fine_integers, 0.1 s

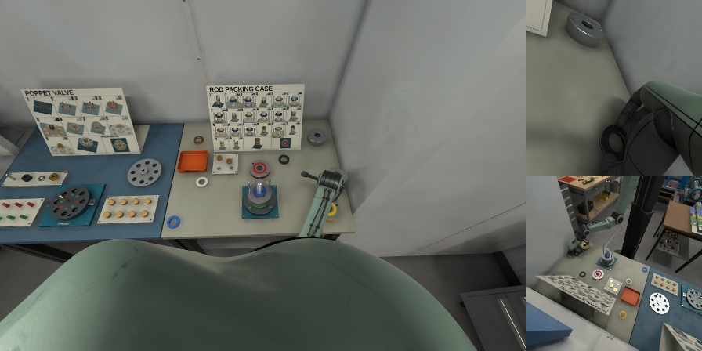R 651 82 1, 0 0 -100, 100 -7 0, 27, tips 22 24 131, 22 88 131, 8 52 88, -14 48 78. Base. Head 34 58. Camera 86 39 880, 44 30 -85, 56 -83 0
65055,8234,70,-22915,-21459,-43,2747,2151,2355,13147,2230,8783,13139,777,5242,8751,-1358,4847,7802,0,0,0,5984,10104

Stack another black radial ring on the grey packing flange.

65107,8221,24,-22912,-21463,-37,1247,2262,3752,12796,2430,7483,12739,777,5242,8351,-1358,4847,7402,-1,-3,-4,5959,10104
